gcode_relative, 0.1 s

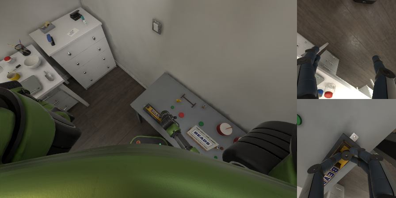R 314 -100 66, -1 -1 -100, -100 -8 1, 17, tips 0 -19 144, 12 16 146, -12 15 145. L 251 741 262, 0 0 -100, -100 0 0, 126, tips 0 75 145, 12 -74 147, -12 -74 147. Base. Camera 90 7 1029, 39 3 -92, 8 -100 0

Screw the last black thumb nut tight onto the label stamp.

T1 G91 G1 X0.0 Y0.0 Z0.0 A0.1 B0.1 C-11.1 S1.8
